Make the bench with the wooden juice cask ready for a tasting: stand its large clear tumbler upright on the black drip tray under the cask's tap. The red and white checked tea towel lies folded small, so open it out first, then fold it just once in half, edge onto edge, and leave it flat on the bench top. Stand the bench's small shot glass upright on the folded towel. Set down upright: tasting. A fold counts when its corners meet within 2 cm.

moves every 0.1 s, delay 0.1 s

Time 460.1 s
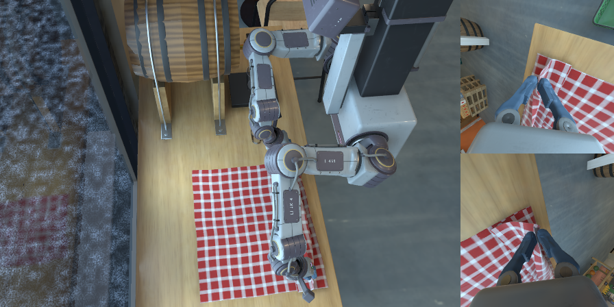C558 R548826450553585505584447508002e521752500 L558825347553585505416553492002e534743393

R500520500e501523501 L500520500e502522502
R500514500e501517501 L500514500e501516503
hold
hold
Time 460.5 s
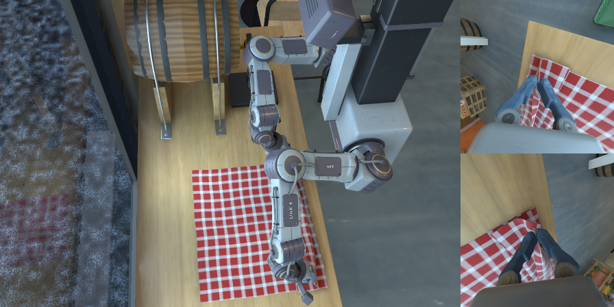C558 R548831450553585505584447508002e521759500 L558831347553585505416553492002e534750394

hold
hold
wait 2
R491499499499500505500 L492499499500500505500
R482497499499500510500 L482497499499500510500
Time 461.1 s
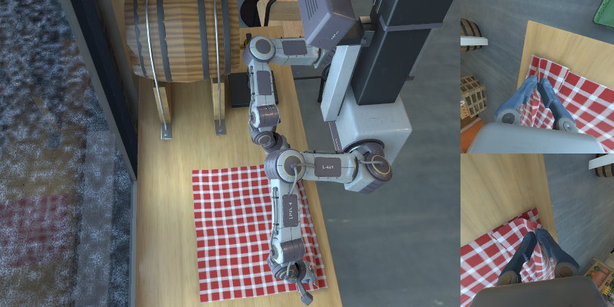C558 R548832450553585505584447508002e521760500 L558832347553585505416553492002e534751394

R470494497498500517500 L470494497498500517500
R462492497498500522500 L462492497498500521500
R457491496498499525500 L457491496498499525500
R455490496498499527500 L455491496498499527500
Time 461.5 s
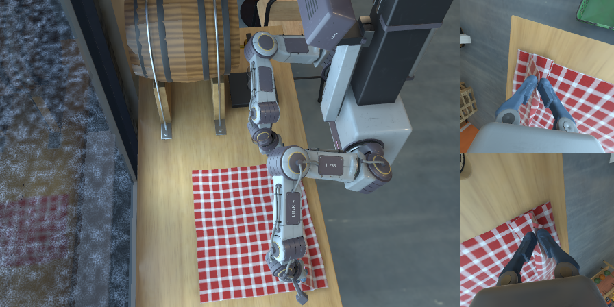C558 R539830450538593503592462509002e522755500 L549830346538592503408538491002e536746394

R454490495498500527500 L454490496498500527500
R453489495497500527500 L453489495497500527500
R452489496497500527500e508484497 L453489495497500527500
R452488496497500528500e507486497 L453489495497500528500
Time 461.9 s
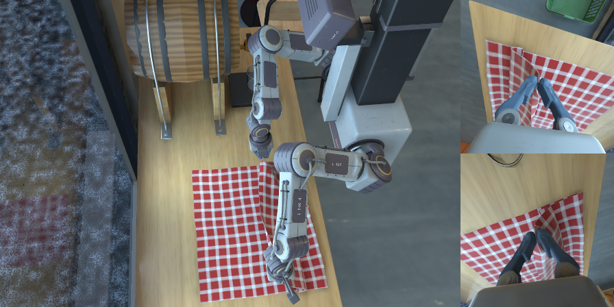C558 R525827448511599501599489510002e525748499 L535827345511599501401511490002e539740392

R453488496498500528500e507488496 L453489496498500528500
R453488495498500528500 L453488496498500528500
R453488495498500528500 L453487495498500528500
R453487495497500528500 L453487495498500528500
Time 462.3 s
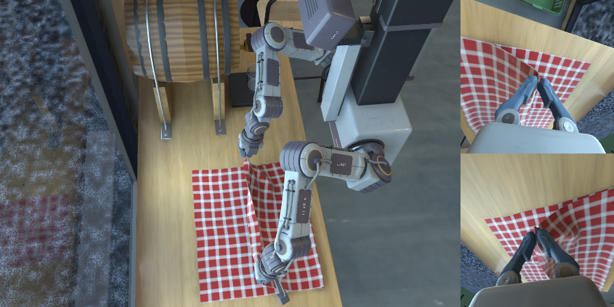C558 R511824447482598498598518510002e528744498 L521823343482598498402482490002e543736390

R453487496497500527500 L453487495497500528500
R455487496497500527500 L455488496497500527500
R460488497498500524500 L460489496497499524500
R468490497498500519500 L468491497498499519500
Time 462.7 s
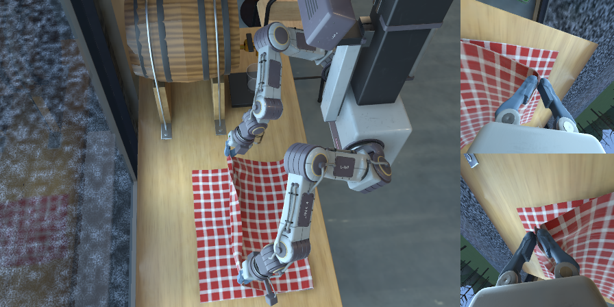C558 R496820445455589496589545509002e530741496 L507820342455589496411455491002e545734387

R479494498499500513500 L480494498499500513500
L489497499
L496499500500500503500
hold
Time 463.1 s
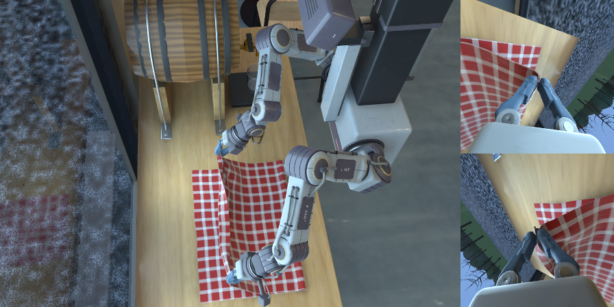C558 R490818445443582495582557508002e530741494 L500818341443582495418443492002e545734385

hold
hold
hold
hold
hold
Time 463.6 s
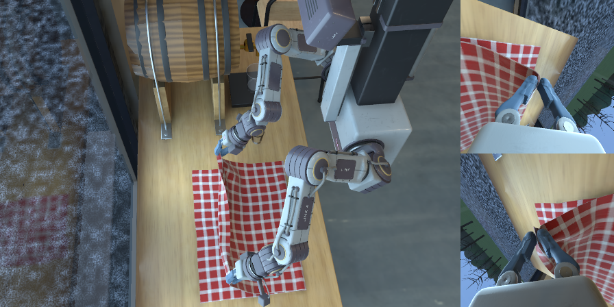C558 R490818445443582495581558508002e531741494 L500818341443582495418443491002e545734385

hold
hold
hold
R491511498 L492511497
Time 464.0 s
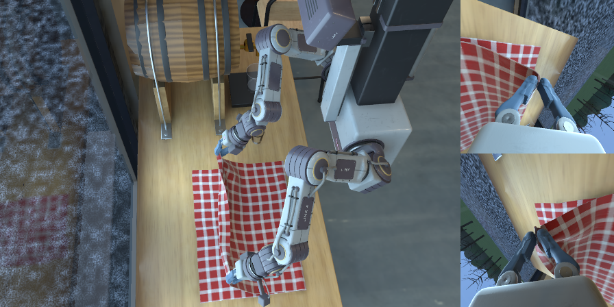C558 R490818445443582495581558508002e531741494 L500818341443582495418443491002e545734385

R482523496 L483523495
R470538493e487534489 L472539492
R463547492 L466548491499500501500
R465550493 L467550492
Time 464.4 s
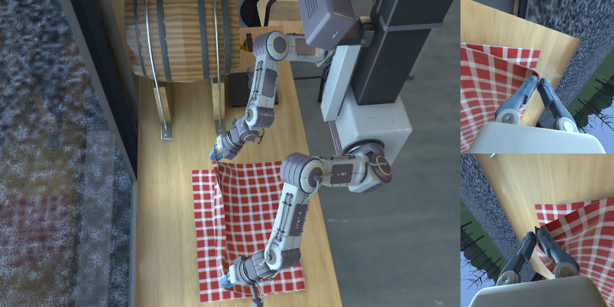C558 R484825443443582495582557508002e529745492 L495825340444582495418443492002e543739383

R471548495499499500500 L473547494
R480543497 L481542496
R487537498499500500524 L487536498499500500514
R493526499 L493525499
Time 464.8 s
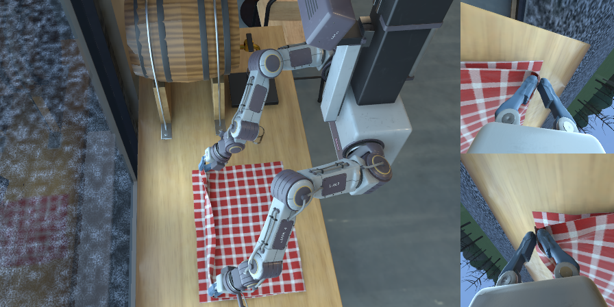C558 R475839442443582494582557508002e526758487 L486839338443582494418443492002e538752378

L496514499
hold
hold
hold
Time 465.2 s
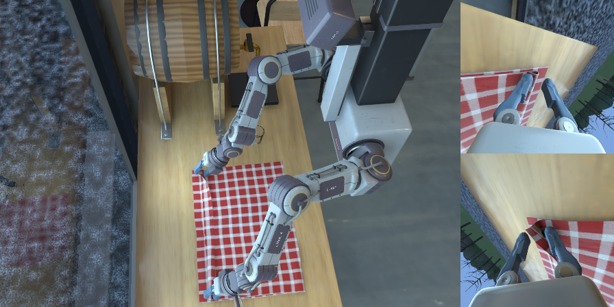C558 R474844441443582494582557508026e525763486 L485844337443582494418443492016e537757377

R500498500 L498500499
R503489500 L489499499
R508476501 L477499498
R516464505500500499503 L465498497
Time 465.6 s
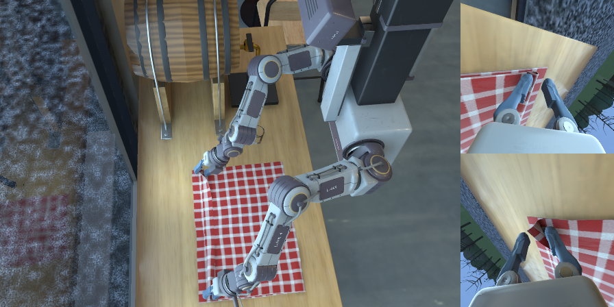C558 R474843441443582494582557508026e525762486 L483844337443582494418443492016e537757377

R524457510500501496511 L461494496
R531461517499503491500e502464526 L472478497
R536469524499505484513e500470533 L487461499500500500527
R540478529498507480500e498477538 L505446501501500495500
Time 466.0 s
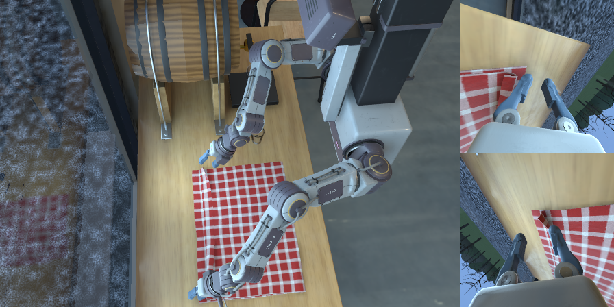C558 R481831445447585494584553506038e526752491 L473841336444582494418443492016e536762375

R543484533498508477513e498482540 L517441502501500489540
R545487535498508477500e499485542 L522445502502500486540
R545488536498508476514e500489543 L522454502501500486537
R545489536498508476500 L516470501501500490500
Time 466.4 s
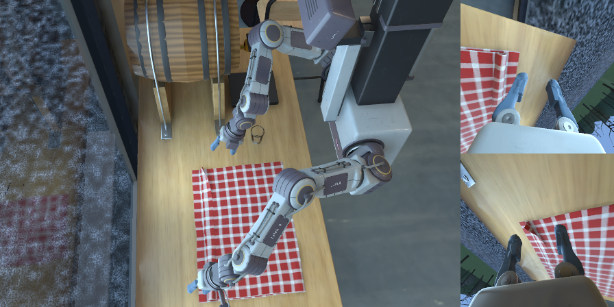C558 R494826454467594495594533498055e526745503 L477824337452587495413451492036e539750378

R545491536498507476512
R544495535498507478500
R543499534499506480504
R542504533499505485500 L501499500500500499500
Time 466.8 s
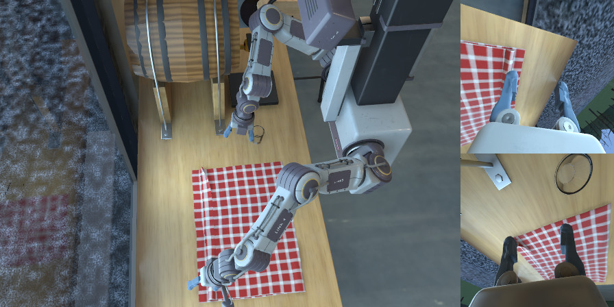C558 R508823465489599495599510490071e526743516 L480818337457590495410457491060e541745379

R540509532500503491500
R536512529
R530512525e502508524
R520509517
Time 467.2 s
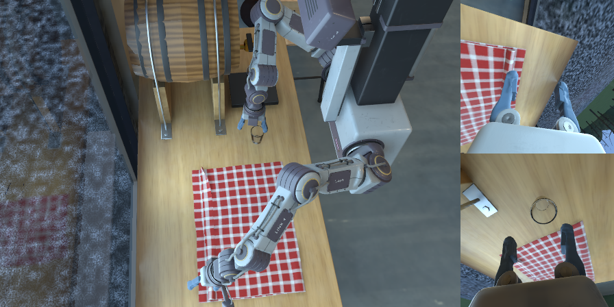C558 R520825475498600494599501487071e527744527 L481818337458591495410458491060e541744379

R511506510
hold
R502501501
hold
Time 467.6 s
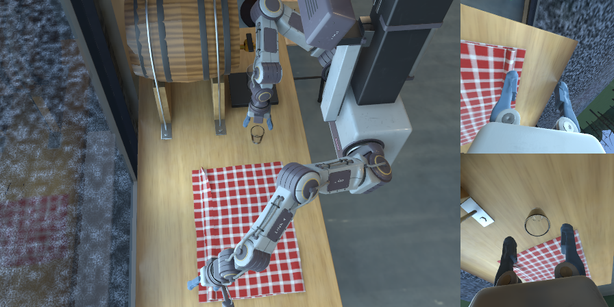C558 R523827478499600494599500487071e528746531 L481818337458591495410458491060e541744379

hold
R491495491500500500494 L500502515503501501500
R481491482500500500483 L500505530505503503496
R467488469500499501500 L500507550509505504500
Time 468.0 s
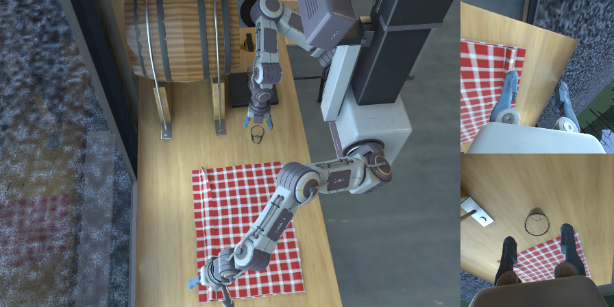C558 R523827477499600495599500487069e527745531 L481818339458591497410458491060e541744379

R458489461500499503486 L501509563511506505493
R454494458501497509500 L502510572513507506500
R453501458501495516500 L502510576513508506500
R454508460502493522500 L502511577513508506500
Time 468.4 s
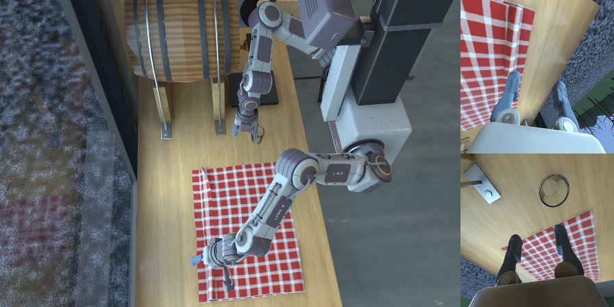C558 R510824466495600495599504489052e526744520 L481821357453588509412453492053e540741387

R454513460502492525495 L502510578514508506495
R453516460502491526500e499514452 L502510578514508506500
R453518460502491526497e500519453 L503510577514508506497
R454518461502492526500e502521454 L503510577514509506500
